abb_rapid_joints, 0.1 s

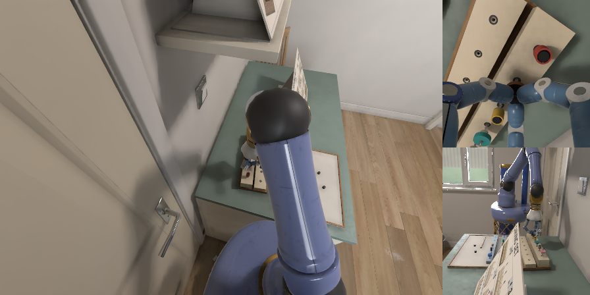R joints -44 37 -25 111 25 37 -92, 458 174 86, 0 0 -100, -9 100 0, 7, tips 0 -12 132, 9 5 132, -11 6 131. Torso joints 587. Base. Camera 11 172 782, 57 17 -80, 28 -96 0
MoveAbsJ [-43.9,37.3,-25.3,110.9,25.0,37.2,-92.4], vmax, fine, tool0;
g_MoveTo 6.9;
Set_thumb [0.0,-12.1,131.9];
Set_index [8.7,4.7,132.2];
Set_middle [-10.9,5.9,131.5];
Set_torso [586.6];
Set_base [0.0,0.0,0.0];

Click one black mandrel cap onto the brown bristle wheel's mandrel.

MoveAbsJ [-43.9,37.3,-25.2,110.9,25.0,37.2,-92.4], vmax, fine, tool0;
g_MoveTo 0.0;
Set_thumb [0.0,-9.4,130.4];
Set_index [5.7,3.7,131.0];
Set_middle [-7.4,3.4,129.0];
